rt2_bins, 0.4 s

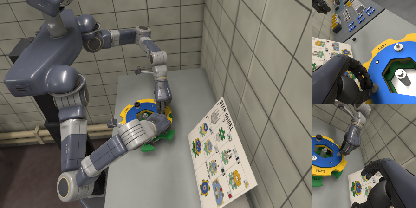R 375 -298 314, 9 18 -98, 46 86 21, 63, tips 15 8 124, 24 85 125, 6 86 125, -10 40 66, -22 39 59. L 394 -43 190, -1 0 -100, -5 100 0, 21, tips 15 -29 124, 23 -65 125, 5 -64 125, -10 -42 56, -22 -42 51. Base. Camera 396 -831 974, -2 72 -69, 100 -4 -7

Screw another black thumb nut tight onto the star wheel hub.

0 128 128 128 128 128 128 87 128 128 128 128 128 128 128 128 128 128 128 128 128 128 128 128 128 118 128 128 128 239 128 128 128 128 128 128 128 128 128 128 128 128 128 128 128 128 128 128
